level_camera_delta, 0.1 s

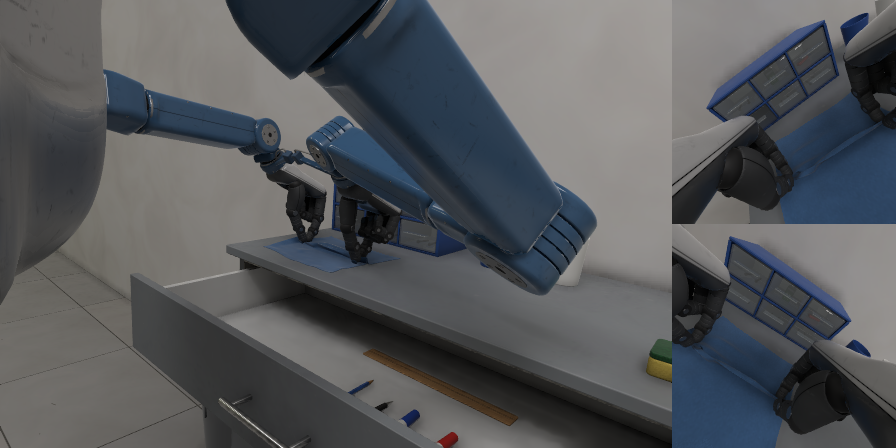R 66 273 1005, -4 100 4, 74 0 67, 0, tips 22 59 174, 25 78 176, 9 64 89, -14 61 79, -31 59 72. L -63 274 1160, 4 100 -3, -74 1 -67, 0, tips 21 -60 174, 25 -74 176, 9 -64 89, -15 -61 79, -31 -59 72. Camera 449, 1 20 98, 100 -5 0

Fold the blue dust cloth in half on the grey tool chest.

R500492500499500500500t503529488i503472487m500500500r500500500l501500500 L499490501500500500500t502497498i500503497m500501506r500502505l501502503
